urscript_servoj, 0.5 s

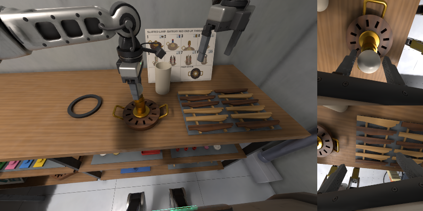R joints 112 43 -90 86 -74 106 -154, 473 -230 272, 0 0 -100, 33 -94 0, 110. L joints 102 21 -93 94 -79 91 155, 434 44 165, 0 1 -100, -99 13 0, 58. Torso joints 413. Base. Head -5 48. Camera 119 -7 425, 67 -6 -74, -9 -100 0
servoj([1.9612, 0.7499, -1.5705, 1.4925, -1.2990, 1.8555, -2.6931]) # right
rq_move(0) # right
servoj([1.7789, 0.3695, -1.6170, 1.6347, -1.3763, 1.5964, 2.7044]) # left
rq_move(121) # left
set_torso([0.413])
set_base([0.000, 0.000, 0.0000])
set_head([-0.0884, 0.8360])

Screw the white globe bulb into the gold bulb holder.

servoj([1.7783, 0.3737, -1.6171, 1.6331, -1.3772, 1.5973, 2.6997]) # left
rq_move(139) # left
